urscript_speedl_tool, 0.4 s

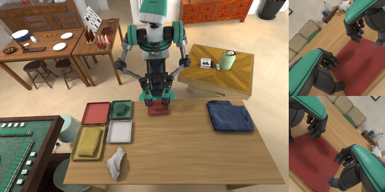R -44 1053 735, 4 99 -14, 27 -14 -95, 44, tips 15 17 124, 21 76 125, 4 76 125, -12 77 122, -27 79 109. L 83 1053 740, -4 99 -14, 28 15 95, 44, tips 15 -17 124, 21 -77 125, 4 -76 125, -12 -77 121, -28 -78 109. Base. Camera 1108, -7 79 61, 100 9 0

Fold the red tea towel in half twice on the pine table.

speedl(in_tool([0.001, 0.022, 0.053, 0.28, 0.01, 0.00]), a=5) # right
rq_move(138) # right
set_thumb([0.000, 0.000, 0.000]) # right
set_index([0.000, 0.000, 0.000]) # right
set_middle([0.000, 0.000, 0.000]) # right
set_ring([0.000, 0.000, 0.000]) # right
set_little([0.000, 0.000, 0.000]) # right
speedl(in_tool([0.000, -0.024, 0.052, -0.27, 0.00, -0.02]), a=5) # left
rq_move(139) # left
set_thumb([0.000, 0.000, 0.000]) # left
set_index([0.000, 0.000, 0.000]) # left
set_middle([0.000, 0.000, 0.000]) # left
set_ring([0.000, 0.000, 0.000]) # left
set_little([0.000, 0.000, 0.000]) # left
set_base([0.000, 0.000, 0.000])
